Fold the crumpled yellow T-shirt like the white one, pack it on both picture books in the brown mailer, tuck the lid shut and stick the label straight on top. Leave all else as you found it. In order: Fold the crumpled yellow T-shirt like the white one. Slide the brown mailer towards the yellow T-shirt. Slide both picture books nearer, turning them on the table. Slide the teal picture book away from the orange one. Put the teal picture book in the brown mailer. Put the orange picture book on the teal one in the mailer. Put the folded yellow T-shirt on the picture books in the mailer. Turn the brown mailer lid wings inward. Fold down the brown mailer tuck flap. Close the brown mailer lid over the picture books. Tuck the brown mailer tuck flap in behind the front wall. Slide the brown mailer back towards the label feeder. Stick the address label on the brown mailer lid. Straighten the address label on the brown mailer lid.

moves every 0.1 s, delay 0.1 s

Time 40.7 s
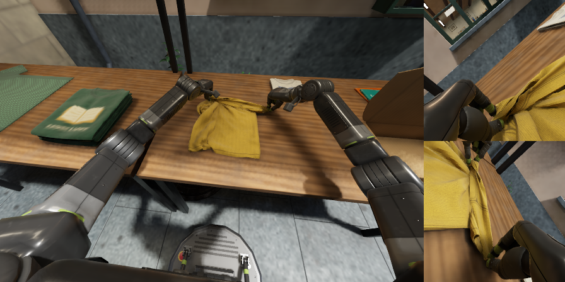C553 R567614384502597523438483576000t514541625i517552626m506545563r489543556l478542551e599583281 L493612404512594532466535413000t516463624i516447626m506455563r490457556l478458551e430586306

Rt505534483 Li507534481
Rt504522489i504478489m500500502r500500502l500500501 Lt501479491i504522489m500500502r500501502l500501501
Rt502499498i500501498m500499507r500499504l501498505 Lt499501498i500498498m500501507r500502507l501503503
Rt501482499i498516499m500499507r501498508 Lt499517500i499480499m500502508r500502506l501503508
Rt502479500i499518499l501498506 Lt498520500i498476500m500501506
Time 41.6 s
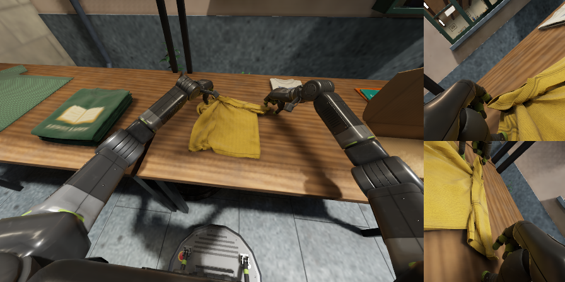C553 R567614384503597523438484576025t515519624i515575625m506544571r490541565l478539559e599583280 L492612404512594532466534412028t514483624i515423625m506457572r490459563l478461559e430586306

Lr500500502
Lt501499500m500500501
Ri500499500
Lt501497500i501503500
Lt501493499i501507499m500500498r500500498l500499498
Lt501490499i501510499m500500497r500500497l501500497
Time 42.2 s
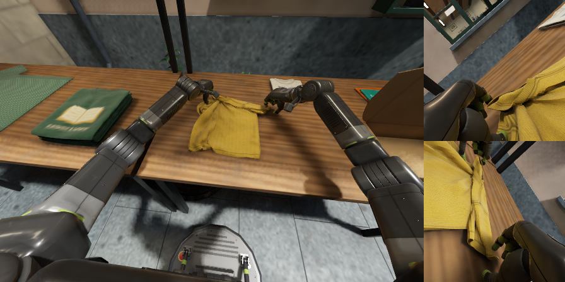C553 R567614384503597523438484576022t515521624i515573625m506543574r490541566l478539559e599583280 L493612404512594532466534412026t515482624i515425625m506457574r490460566l479461559e430586306

Lm500500497l501499497
Lt500497500i500503500m500500497r500500497l501499497
R500498498 Lm500500497r500500497
Lm500500497
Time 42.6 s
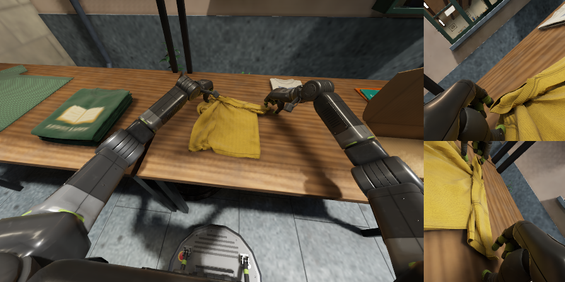C553 R567614384503597523438484576022t515521624i515573625m506543574r490541566l478539559e599583280 L493612404512594532466534412012t516473623i516434624m506457571r490460562l479460556e430586306

Lt499501501i499499501r500499499
Lm500500501r500499501l500500501
Lr500500502
Lt500499500i500501500m500500503r500500502l500501502
R499495499 L500496499499500501500r500501502l500501502
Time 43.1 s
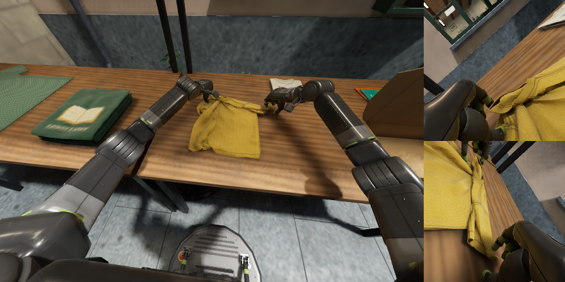C553 R567614384503597523438484576022t515521624i515573625m506543574r490541566l478539559e600583280 L493612404512594532466534412015t515474624i515432625m506457569r490459562l479460556e430586306

R499486499 L499488499498500501500m500500502r500500502
R499476499 L499478499496500502500m500500502
R499468500500502500500 L496470498494500502500t500502500i500498500m500500502r500500502l500500502
R496466500499505501500e501483507 L495469497493500503500t500508500i500493500m500500502
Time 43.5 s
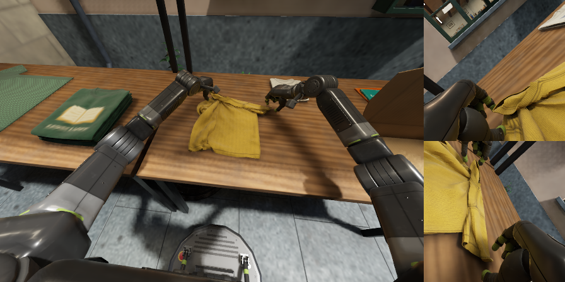C553 R567609384503597523438484576022t515521624i515573625m506543574r490541566l478539559e600581281 L492607404510595529466531411013t515473624i515433625m506457572r490459564l479461557e430584307

R493469501499510503500 L494473496494500502500i500493500m500500502r500500502
R488475502498514505500 L494479495495500502500
R482480503498517506500 L493483494
R474483503497518506500 L492485493497500501500
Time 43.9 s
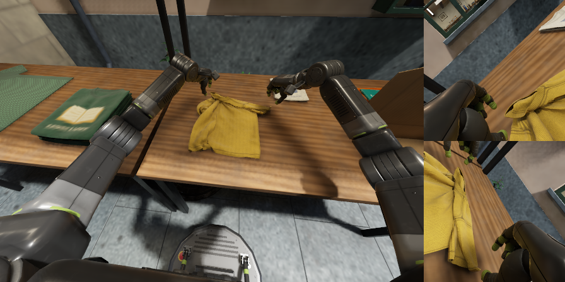C553 R565598385502598521450483585022t515521624i515573625m506543574r490541566l478539559e600576283 L490598403507597522465523409024t515481624i515426625m506457574r490459566l478461559e431577310

R468484504498518505500 L491488493497500501500
R464486505498517505500 L491489494497500501500e494491502
R465490505498515505500 L491492495498500501500e494492501
R469493504498513504500 L492495495498500501500
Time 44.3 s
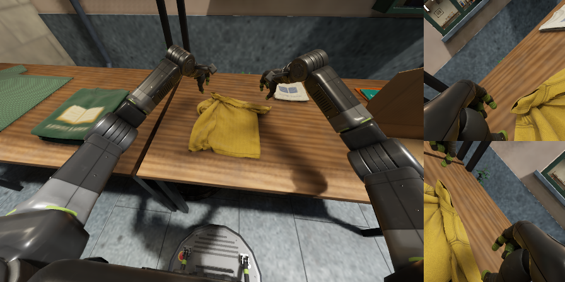C553 R553593386499598518471483594022t515521624i515573625m506543574r490541566l478539559e595574287 L487594400506598518465519408025t515481624i515425625m506457574r490459566l478461559e429574310

R476495502499510503500 L493497496
R483498501500506502500 L495498496499500500500
R492499500500503501500 L498498497499500500500
L500498498
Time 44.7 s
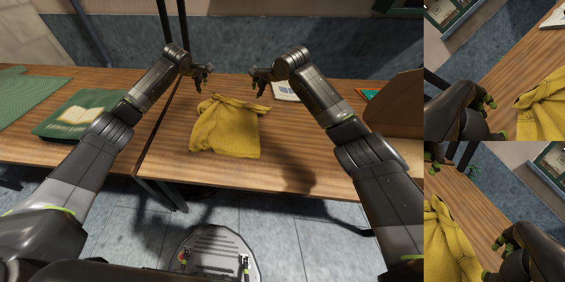C553 R545592388497599516483483597022t515521624i515573625m506543574r490541566l478539559e588574291 L485594399505598517465517408025t515481624i515425625m506457574r490459566l478461559e427573310

R500499499
L500499499
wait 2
R499499499500497498500t500504500i500496500 L500499496500501501500t500495500i500504500
R498499499500493497500i500495500 L501499493500503502500i500505500
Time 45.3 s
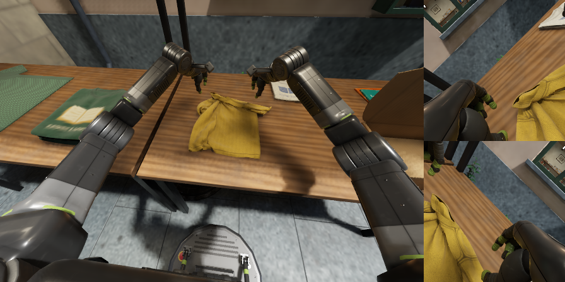C553 R544592388497599516484483597022t515521624i515573625m506543574r490541566l478539559e587574291 L485594399505599516465517408025t515481624i515425625m506457574r490459566l478461559e427573310

R496499499501488494500t500504500i500495500 L501500490500505504500
R495501499501485493500t500503499i500496499 L502501489499506505500t500496500i500505500
R495503499501483491500t501512497i502488497m500500497r500500498l501500498 L502503489499507506500t500498500
R495505500501483491500t500501500i500498500m500500499r499500500l501500500 L503504490499508506500t501488498i501513497m500500498r500500498l501500499
